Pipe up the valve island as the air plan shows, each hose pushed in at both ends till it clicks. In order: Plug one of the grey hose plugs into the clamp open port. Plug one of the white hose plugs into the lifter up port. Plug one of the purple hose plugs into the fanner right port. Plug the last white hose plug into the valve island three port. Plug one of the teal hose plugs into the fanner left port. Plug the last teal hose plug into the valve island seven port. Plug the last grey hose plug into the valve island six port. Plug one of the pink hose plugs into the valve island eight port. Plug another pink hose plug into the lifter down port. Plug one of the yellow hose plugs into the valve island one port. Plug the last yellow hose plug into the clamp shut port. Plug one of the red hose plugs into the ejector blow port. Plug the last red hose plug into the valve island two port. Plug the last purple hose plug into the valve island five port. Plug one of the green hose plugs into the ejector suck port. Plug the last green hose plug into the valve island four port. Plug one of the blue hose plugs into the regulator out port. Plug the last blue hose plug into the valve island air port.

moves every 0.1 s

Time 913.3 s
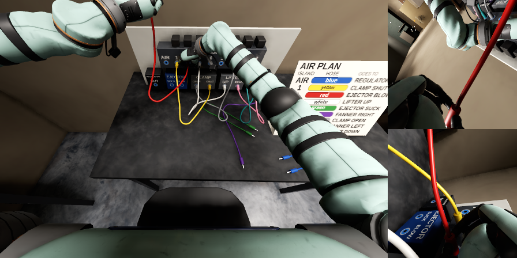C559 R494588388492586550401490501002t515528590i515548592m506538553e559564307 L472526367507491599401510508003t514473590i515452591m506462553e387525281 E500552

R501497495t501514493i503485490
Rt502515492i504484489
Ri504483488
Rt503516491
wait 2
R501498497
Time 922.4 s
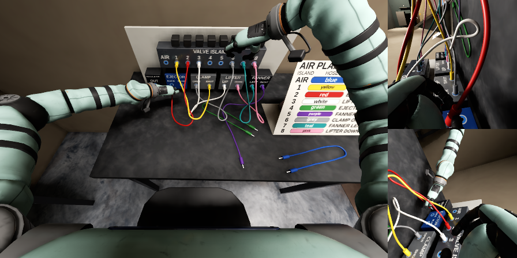C559 R535557350501589545402493517013t514521590i514558591m506536562e608555293 L475613374516564575403522502003t514473591i516452591m506462552e399559294 E500552

hold
L502500499498500500500
L505501499495501500500
L507502500493501501500
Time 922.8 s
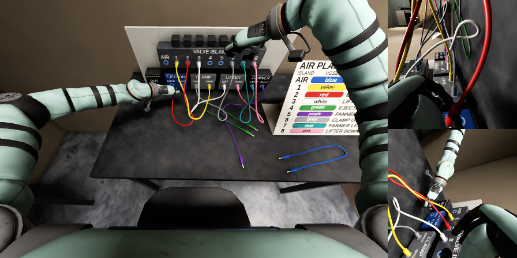C559 R535557350501589545402493517013t514521590i514558591m506536562e608555293 L476613374517567573403523502003t514473591i516452591m506462552e401558295 E500552

L508503501491500501500
L508503501491500501500t502492496i500507496m500500501
L508502501491500501500t502490495i501508495
L508502501490500501500t502491496i501507496
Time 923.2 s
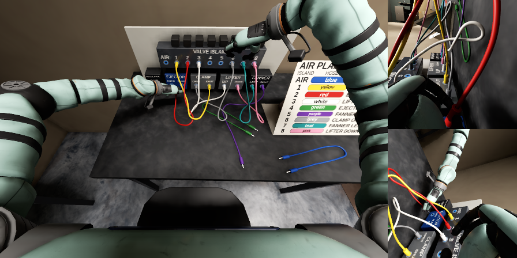C559 R535557350501589545402493517013t514521590i514558591m506536562e608555292 L479616375516576563402521500003t515473590i516452591m506462553e406554300 E500552

L507502502490500501500t501492497i501507497
L507501503490500501500
L507501504491500501500t501493497i501506497
L507500504492500501500
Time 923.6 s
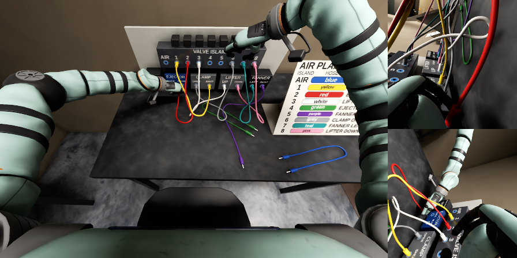C559 R535557350501589545402493517013t514521590i514558591m506536562e608555293 L483618377516585551402520497003t515473590i515452591m506462553e414551304 E500552

L505500504493500501500t501492496i501507496e517502506
L504499503495500501500t501493497i501506497e514503504
L503499501496500501500e512502504
L501498500e507502502
